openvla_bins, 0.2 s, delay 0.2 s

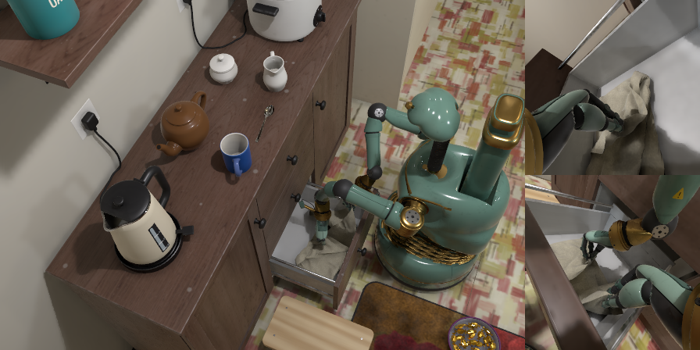R 341 129 2071, 19 70 69, -98 7 20, 0, tips 11 34 106, 17 40 105, 2 39 106. L 226 252 2095, 10 49 86, -2 -87 50, 0, tips 12 -35 106, 19 -39 104, 3 -42 107. Camera 2068, -10 -54 -84

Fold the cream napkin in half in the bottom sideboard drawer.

128 128 128 128 128 128 0 128 128 128 128 128 128 128 128 128 122 131 113 126 135 154 0 128 128 128 128 128 128 128 128 128
